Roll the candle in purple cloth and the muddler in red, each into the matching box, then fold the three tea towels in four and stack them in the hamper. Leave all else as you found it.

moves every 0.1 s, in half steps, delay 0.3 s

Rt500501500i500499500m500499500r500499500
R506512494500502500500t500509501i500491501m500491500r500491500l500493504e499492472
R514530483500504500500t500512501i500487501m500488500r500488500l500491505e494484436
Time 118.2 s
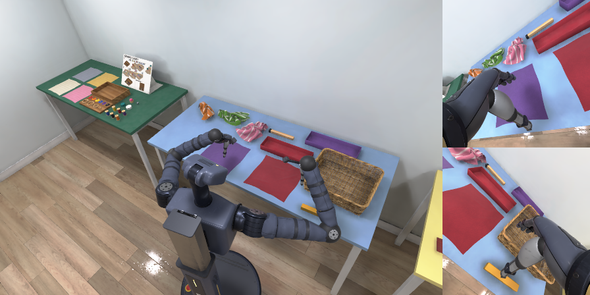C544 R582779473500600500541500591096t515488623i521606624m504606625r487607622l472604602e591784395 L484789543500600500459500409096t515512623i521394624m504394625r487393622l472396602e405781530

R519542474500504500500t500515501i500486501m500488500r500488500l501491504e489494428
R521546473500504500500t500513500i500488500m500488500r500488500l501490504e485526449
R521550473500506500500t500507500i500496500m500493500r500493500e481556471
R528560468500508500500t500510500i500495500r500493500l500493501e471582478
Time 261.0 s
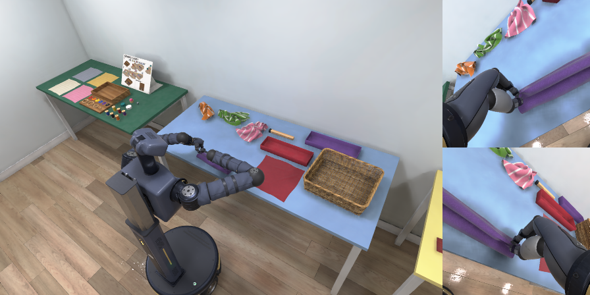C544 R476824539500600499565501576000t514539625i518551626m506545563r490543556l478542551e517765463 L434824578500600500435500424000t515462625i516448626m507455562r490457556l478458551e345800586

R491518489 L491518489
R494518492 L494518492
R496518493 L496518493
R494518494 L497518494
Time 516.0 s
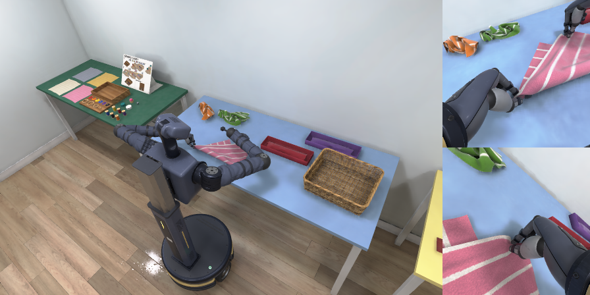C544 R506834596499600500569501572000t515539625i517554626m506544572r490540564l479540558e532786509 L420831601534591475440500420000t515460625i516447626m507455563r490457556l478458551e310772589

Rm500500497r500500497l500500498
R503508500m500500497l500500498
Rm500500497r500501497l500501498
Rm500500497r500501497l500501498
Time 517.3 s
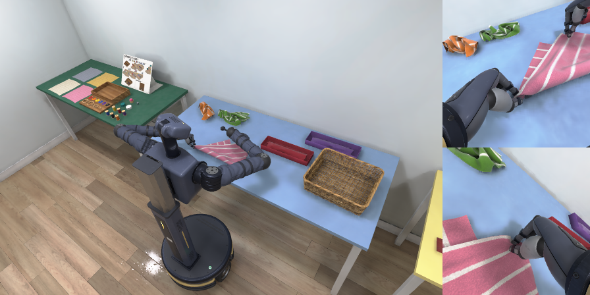C544 R507833596499600499569501572000t515539625i516553626m506545563r490543556l478542551e532786509 L420831601534591475440500420000t515460625i516447626m507455563r490457556l478458551e310772589

R499486499
hold
R500500500
hold
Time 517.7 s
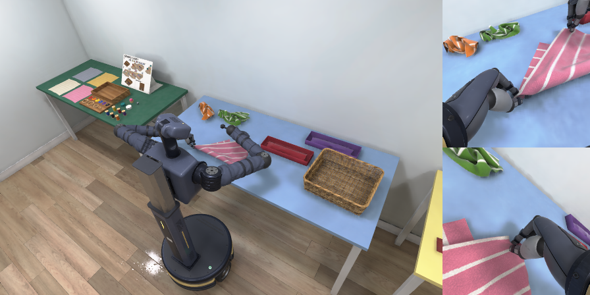C544 R507828595500600499569501573000t515539625i516553626m506545563r490543556l478542551e533783508 L420831601534591475440500420000t515460625i516447626m507455563r490457556l478458551e310772589

hold
hold
hold
hold
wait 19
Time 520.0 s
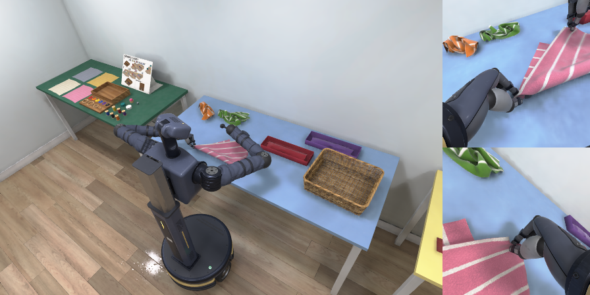C544 R507827595500600499569501573000t515539625i516553626m506545563r490543556l478542551e533783508 L420831601534591475440500420000t515460625i516447626m507455563r490457556l478458551e310772589

hold
hold
hold
hold
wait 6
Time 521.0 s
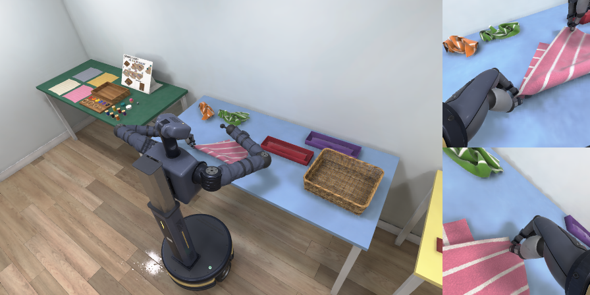C544 R507827595500600499569501573000t515539625i516553626m506545563r490543556l478542551e533783508 L420831601534591475440500420000t515460625i516447626m507455563r490457556l478458551e310772589

hold
hold
hold
hold
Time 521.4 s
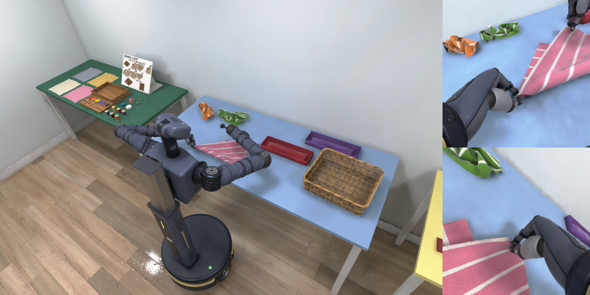C544 R507827595500600499569501573000t515539625i516553626m506545563r490543556l478542551e533783508 L420831601534591475440500420000t515460625i516447626m507455563r490457556l478458551e310772589

hold
R501490499500502500500 L504486507
R501480499501502499500 L507474513501500499500
R503472500501502499500 L510464518
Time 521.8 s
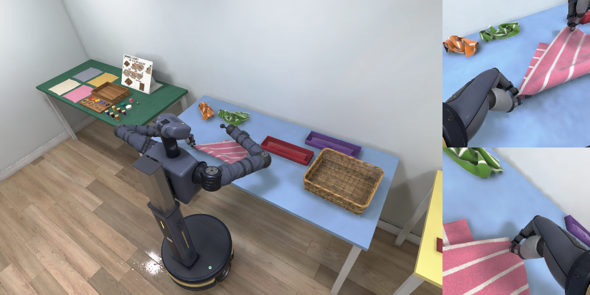C544 R507827595500600499569501573000t515539625i516552626m506545563r490543556l478542551e533783508 L420831601534591475440500420000t515460625i516447626m507455563r490457556l478458551e310772589

R504470499501502499500 L512462520503500500500
R504466499501504499500 L515458522
R507464498501504499500 L516456524503500497500
R506462500504502499500e504478499 L516452527503500497500
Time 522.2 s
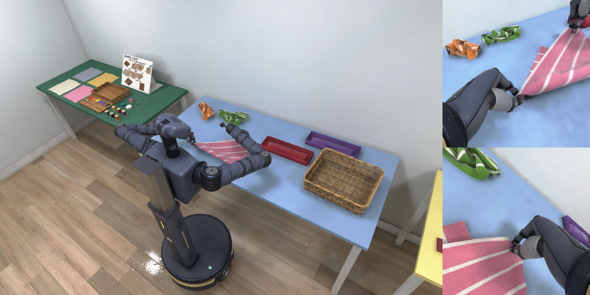C544 R507824595500600499569500572000t514539625i516552626m506545563r490543556l478542551e533782509 L422826604534591476441501420000t515460625i516447626m507455563r490457556l478458551e310772589

R507462498503504497500e506476497 L518448528504500499500
R507458498501504499500e503478500 L519446529
R508456500501504499500e503480500 L522446532504500499500
R511452500503504497500e503476500 L523444533
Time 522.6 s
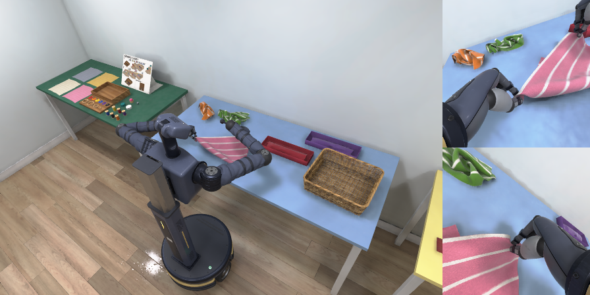C544 R508816595501600501571498570000t513539625i516552626m506545563r490543556l478542551e534778509 L425817609535591478441503420000t515460625i516447626m507455563r490457556l478458551e313773591

R514452500503504497500e501476501 L526444533503500500500
R516448501503504497500e500472503 L528442535504500499500
R518450501503504497500 L529442533504500499500
R520448502503504497500 L530440535504500499500
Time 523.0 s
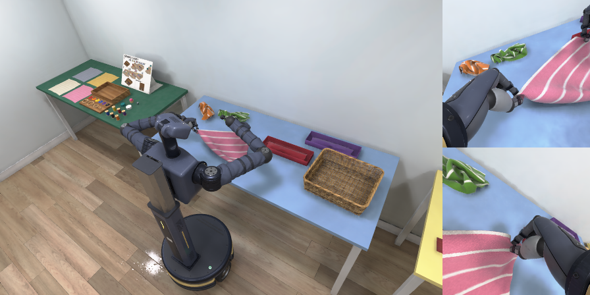C544 R510807595503600503573496568000t513539625i516552626m506545563r490543556l478542551e534773509 L430805616536591480441506420000t515460625i516447626m507455563r490457556l478458551e318777596

R521448504501504496500 L533440535
R523446505503504497500 L535440536506500500500
R521446507503504497500 L535442536
R523450505503504497500 L535444536504498499500
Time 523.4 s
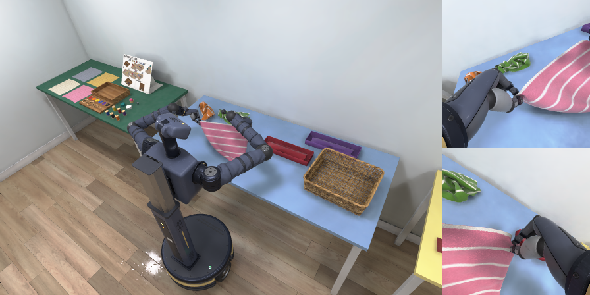C544 R514796595505600505575493566000t513539625i516552626m506545563r490543556l478542551e535768509 L436792623537591482440508420000t515460625i516447626m507455563r490457556l478458551e328780603

R523450508503504497500 L533446538504498499500
R521452509503504497500 L533450538
R521454509503504497500e496472501 L533452538504500499500
R521458509501504496500e494470503 L533454538506500500500
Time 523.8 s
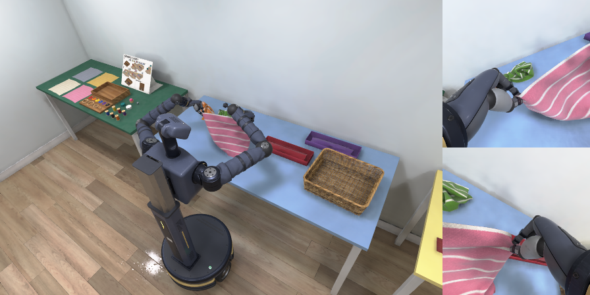C544 R519784596508599506577490563000t513539625i516552626m506545563r490543556l478542551e534762509 L444780631537592485441511420000t515460625i516447626m507455563r490457556l478458551e342779610

R520458511503504494500 L533456538
R517462514 L533458538506498500500
R519464515503502497500 L532462536
R520466517503504497500 L530464535504500499500
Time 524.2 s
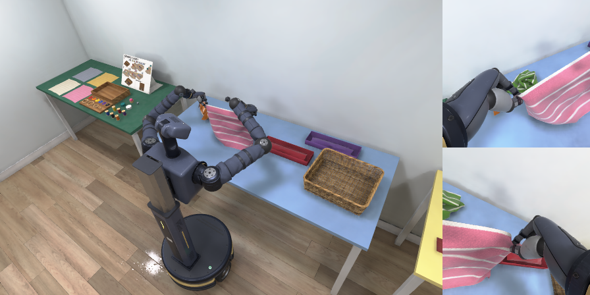C544 R524774598510599508578487561000t513539625i516552626m506545563r490543556l478542551e533757510 L451769640537592487441513421000t515460625i516447626m507455563r490457556l478458551e354776615

R519468515 L529468533504500499500
R517472514501502499500 L526470531
R516472512503502497500 L525472529503498500500
R513476512503502497500 L522476526
